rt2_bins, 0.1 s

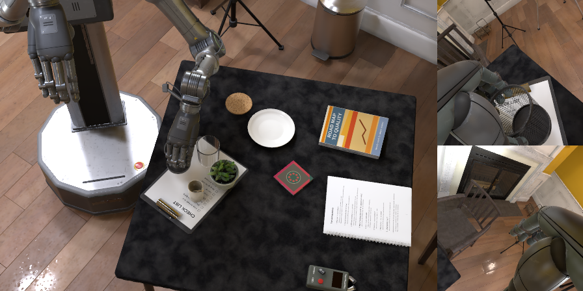R 703 102 1546, 0 0 -100, 100 0 0, 114, tips 18 -13 147, 25 124 148, 5 125 149, -15 125 145, -33 123 122. L 534 329 897, 0 0 -100, -87 50 0, 70, tips 17 -18 148, 25 -108 150, 4 -104 149, -15 -102 145, -31 -101 131. Camera 1628 283 2614, -53 9 -84, 17 99 -1

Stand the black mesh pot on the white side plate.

0 128 128 128 128 128 128 0 128 128 128 128 128 128 128 128 128 128 128 128 128 128 128 127 129 138 128 128 128 132 128 128 128 128 128 128 128 128 128 128 128 128 128 128 128
